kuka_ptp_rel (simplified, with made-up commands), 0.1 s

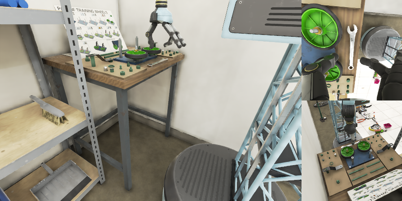R joints 13 29 -9 130 11 23 151, 500 -176 893, -3 0 -100, -100 4 3, 62, tips 0 -52 176, 30 125 157, 0 33 161, -30 124 157. Torso joints 530. Base. Camera 146 586 1012, 40 -78 -49, -88 -48 3

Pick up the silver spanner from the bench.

PTP_REL {A1 0.02, A2 0.17, A3 0.08, A4 0.09, A5 0.10, A6 -0.25, A7 -0.05}
GRIP(45.4)
SET_thumb({thumb_x 0.0, thumb_y 3.5, thumb_z -5.2})
SET_middle({middle_x 0.0, middle_y -1.1, middle_z -0.3})
